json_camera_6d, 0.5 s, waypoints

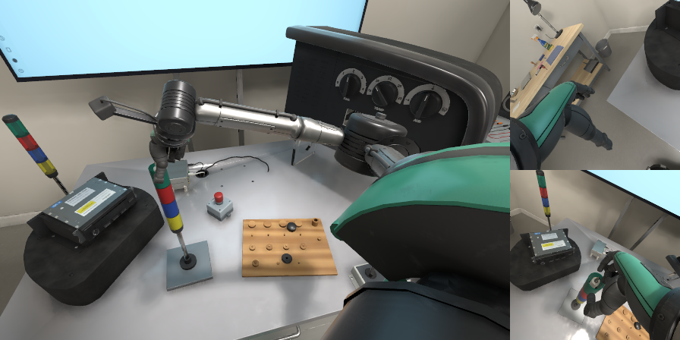R -221 4 516, -30 82 50, -31 -57 76, 31, tips 16 15 108, 16 79 108, 6 44 73, -10 40 64, -21 39 57. L -509 329 333, 0 79 61, 97 14 -18, 96, tips 15 12 123, 21 -106 124, 4 -106 125, -13 -107 122, -28 -104 102. Base. Head -42 38. Camera 1485, 0 -79 -62
{"right": {"position": [-0.221, 0.004, 0.516], "rotation": [-0.904, -0.072, -0.421, -0.308, -0.573, 0.759], "gripper": 0.031, "thumb": [0.016, 0.015, 0.108], "index": [0.016, 0.079, 0.108], "middle": [0.006, 0.044, 0.073], "ring": [-0.010, 0.040, 0.064], "little": [-0.021, 0.039, 0.057]}, "left": {"position": [-0.509, 0.329, 0.333], "rotation": [0.228, -0.595, 0.771, 0.974, 0.137, -0.182], "gripper": 0.096, "thumb": [0.015, 0.012, 0.123], "index": [0.021, -0.106, 0.124], "middle": [0.004, -0.106, 0.125], "ring": [-0.013, -0.107, 0.122], "little": [-0.028, -0.104, 0.102]}, "base": [0.000, 0.000, 0.000], "head": [-0.732, 0.661]}

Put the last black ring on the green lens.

{"right": {"position": [-0.216, 0.000, 0.515], "rotation": [-0.904, -0.072, -0.421, -0.308, -0.573, 0.759], "gripper": 0.032, "thumb": [0.016, 0.015, 0.107], "index": [0.016, 0.079, 0.108], "middle": [0.006, 0.044, 0.074], "ring": [-0.010, 0.041, 0.066], "little": [-0.021, 0.039, 0.059]}, "left": {"position": [-0.509, 0.329, 0.333], "rotation": [0.228, -0.595, 0.771, 0.974, 0.137, -0.182], "gripper": 0.096, "thumb": [0.015, 0.012, 0.123], "index": [0.021, -0.106, 0.124], "middle": [0.004, -0.106, 0.125], "ring": [-0.013, -0.107, 0.122], "little": [-0.028, -0.104, 0.102]}, "base": [0.000, 0.000, 0.000], "head": [-0.732, 0.661]}
